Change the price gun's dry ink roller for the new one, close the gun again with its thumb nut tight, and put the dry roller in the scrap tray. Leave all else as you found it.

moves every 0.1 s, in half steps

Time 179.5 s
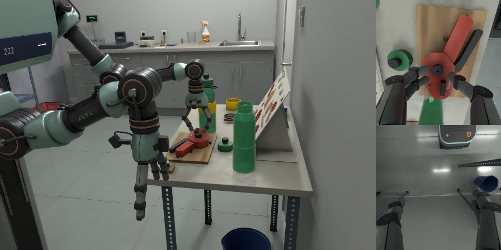C521 R476595395501600500521500598126t500425646i512574647m488574647e402561410 L506612535499600500402499520036t500527646i512474647m488474647e426561546

L498508499
L498508499
L498508499
L498508499
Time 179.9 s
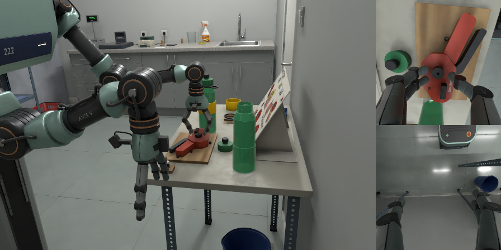C521 R476595395501600500521500598126t500425646i512574647m488574647e402561410 L506614535499600500402499520037t500528646i512473647m488473647e426561545

L496510500
L496510500
L498510499
L500508500
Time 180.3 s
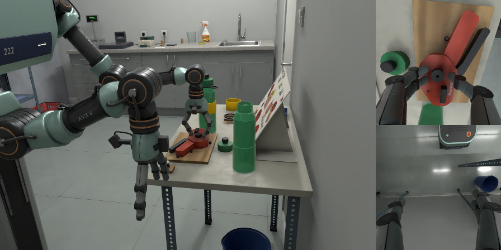C521 R476595395501600500521500598126t500425646i512574647m488574647e402561410 L506617535499600500402499520037t500528646i512473647m488473647e426561545

L499504502
hold
hold
hold
L498496499t500494500i500506500m500506500
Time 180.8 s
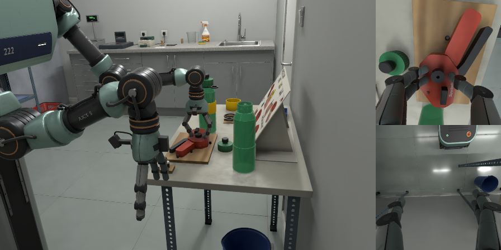C521 R476595395501600500521500598126t500425646i512574647m488574647e402561410 L506618535499600500402499520037t500528646i512474647m488474647e426561545

hold
L498496499t500494500i500506500m500506500
L498496499t500494500i500506500m500506500
Lt500494500i500506500m500506500
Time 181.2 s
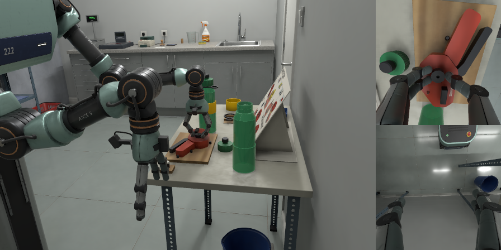C521 R476595395501600500521500598126t500425646i512574647m488574647e402561410 L506617535499600500402499520023t500521646i512481647m488481647e426561545

Lt500499500i500506500m500506500
Li500503499m500501499
Lt500494498m500504499
Lt500489497i500504498m500505498
Lt500488496i500507497m500508497
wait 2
